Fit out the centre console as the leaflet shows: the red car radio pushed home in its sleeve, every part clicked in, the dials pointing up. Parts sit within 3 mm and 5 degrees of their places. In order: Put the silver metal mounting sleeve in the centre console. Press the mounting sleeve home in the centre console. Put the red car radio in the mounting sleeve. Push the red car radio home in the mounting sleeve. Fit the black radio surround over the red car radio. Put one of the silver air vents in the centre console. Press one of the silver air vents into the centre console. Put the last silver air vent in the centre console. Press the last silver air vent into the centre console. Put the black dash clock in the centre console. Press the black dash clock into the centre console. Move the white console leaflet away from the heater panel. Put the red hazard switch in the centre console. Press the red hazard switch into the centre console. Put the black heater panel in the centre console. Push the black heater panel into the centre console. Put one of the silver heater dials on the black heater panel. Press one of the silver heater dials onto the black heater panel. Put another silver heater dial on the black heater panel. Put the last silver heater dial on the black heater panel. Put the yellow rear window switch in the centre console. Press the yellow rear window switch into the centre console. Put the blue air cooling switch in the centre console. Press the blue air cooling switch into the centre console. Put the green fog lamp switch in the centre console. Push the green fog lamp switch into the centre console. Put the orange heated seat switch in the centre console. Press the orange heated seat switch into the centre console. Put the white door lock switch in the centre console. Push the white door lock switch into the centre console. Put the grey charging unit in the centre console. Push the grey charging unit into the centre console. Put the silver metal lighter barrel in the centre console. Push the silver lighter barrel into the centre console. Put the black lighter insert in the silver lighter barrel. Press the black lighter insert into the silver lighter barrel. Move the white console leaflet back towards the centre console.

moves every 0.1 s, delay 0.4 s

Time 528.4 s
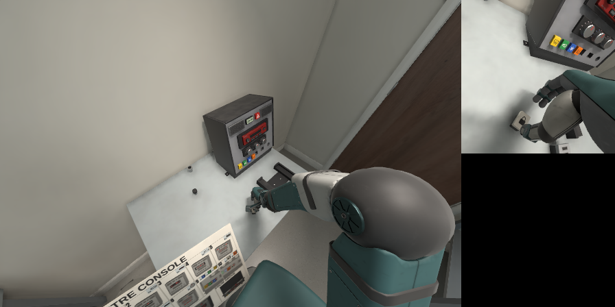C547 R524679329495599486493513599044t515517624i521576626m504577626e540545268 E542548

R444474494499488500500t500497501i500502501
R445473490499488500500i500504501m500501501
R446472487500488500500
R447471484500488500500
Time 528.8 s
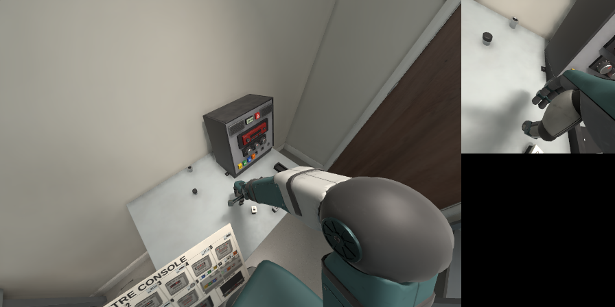C547 R502669331498599484475515596031t516525623i521570625m504573625e534543263 E542548

R451473483499490500500
R469483488499494500500
R487493494
hold
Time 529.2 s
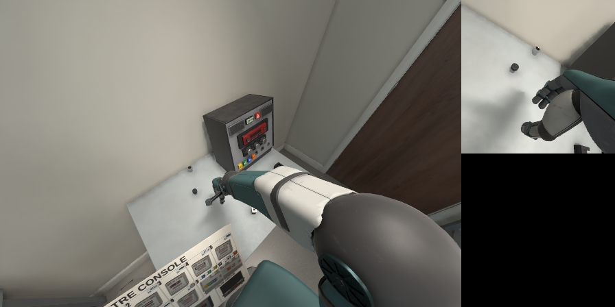C547 R481657327501599484458515589038t515521624i521573626m504574625e529541257 E542548

hold
hold
hold
R500500500 B502500498
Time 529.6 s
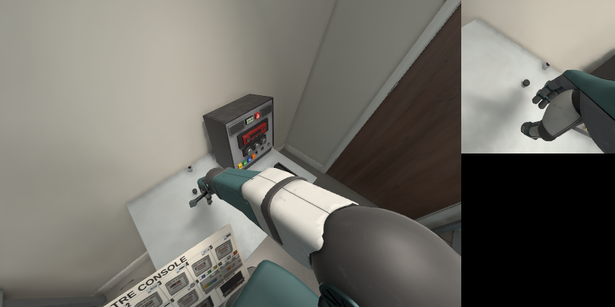C547 R470651324503598483451516586038t515520625i521573626m504574625e526540253 E542548

B508500493
B517500485
B527499476
B536499467
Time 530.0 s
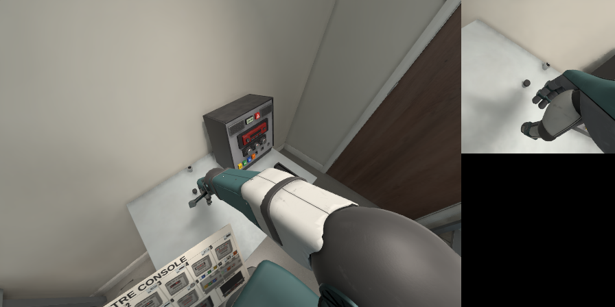C547 R470651323503598483451516586038t515520625i521573626m504574625e526540253 E542548

R501500501 B544498461
B551498455
B557497450
R501500500 B563497446
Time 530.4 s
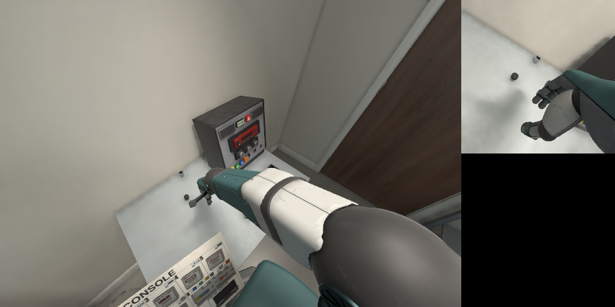C547 R470652324503599483451516586038t515520625i521573626m504574625e525540252 E542548

B567497443
B569496440
B570496437
B572496438
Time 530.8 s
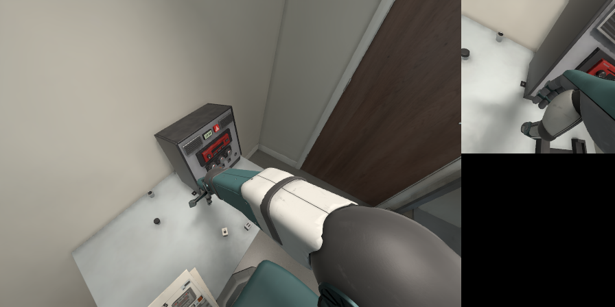C547 R470652324503598483451516586038t515520625i521573626m504574625e524540251 E542548

B571496439
B569496440
B564496444
B560497448
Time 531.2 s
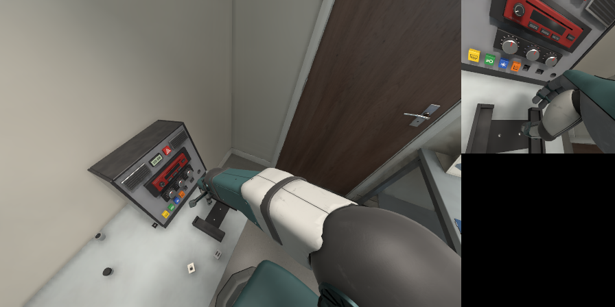C547 R470652324503598483451516586038t515520625i521573626m504574625e523540250 E542548

B554497454
B547498459
B539498466
B531499474
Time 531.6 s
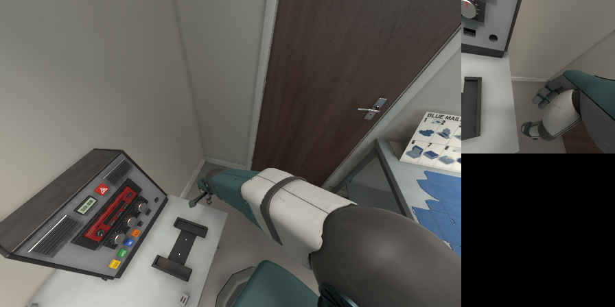C547 R470652323503598483451516586038t515520625i521573626m504574625e523540250 E542548

B522499482
R499499499 B513499489
B505499496
B503499504
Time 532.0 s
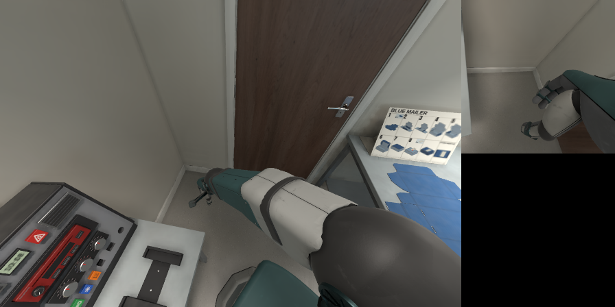C547 R470652323503598483451516586038t515520625i521573626m504574625e525540252 E542548

B506499511
B511500519
B515500527
R499500499 B518500535
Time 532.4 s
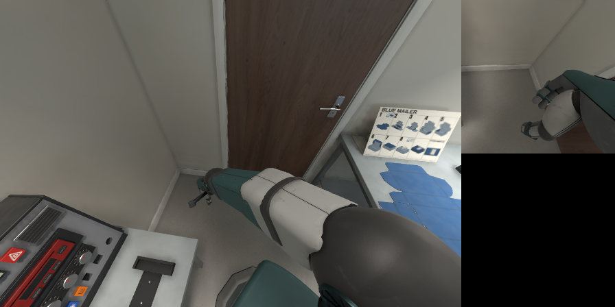C547 R470651323503598483451516586038t515520625i521573626m504574625e526540253 E542548

B522500542
B526501549
B530501557
B532502563
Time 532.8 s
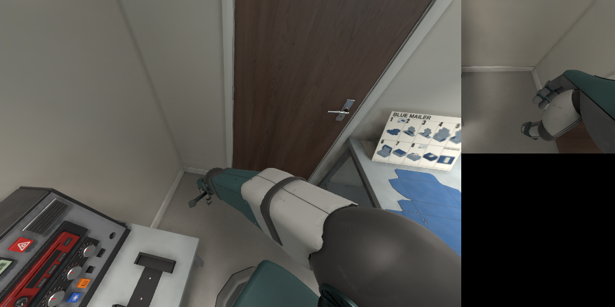C547 R470651323503598483451516586038t515520625i521573626m504574625e526540253 E542548

B536502569
B538503573
R500500500 B541503576
B543503579
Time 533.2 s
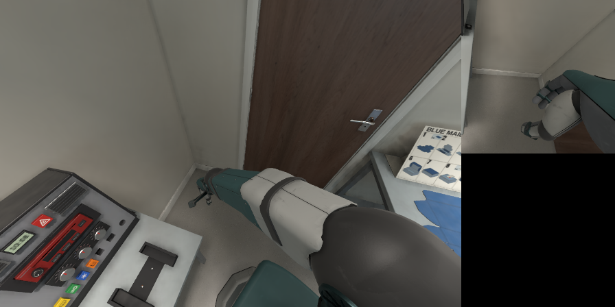C547 R470651323503598483451516586038t515520625i521573626m504574625e526540252 E542548

B545504582
R500500500 B546504587
B547504586
B548505586
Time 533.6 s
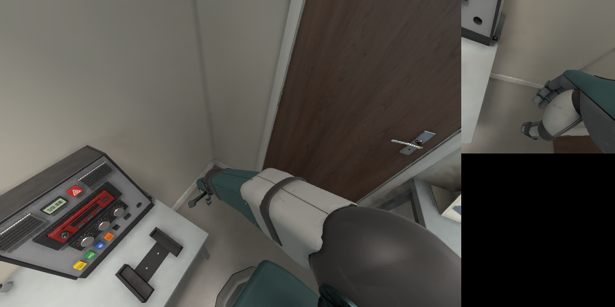C547 R470651323503598483451516586038t515520625i521573626m504574625e526540252 E542548

B549505588
B549505587
B548505584
B548505584
